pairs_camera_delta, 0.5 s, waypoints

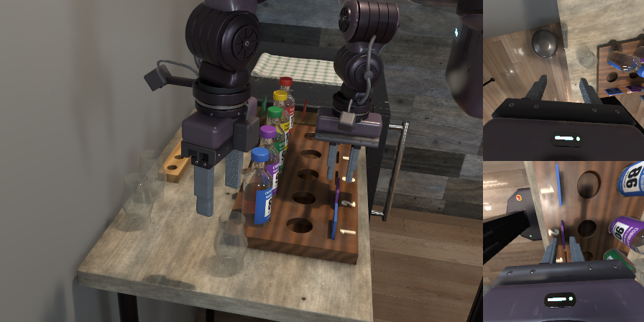R 184 23 930, -5 87 49, -98 -14 15, 24. L -29 41 658, -4 87 49, 45 -42 79, 66. Base. Camera 1414, 4 -87 -49

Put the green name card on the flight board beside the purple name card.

R: position x=+28 y=-104 z=+153 rotation rx=+0.0 ry=+0.1 rz=+0.0 | L: position x=+0 y=+0 z=+0
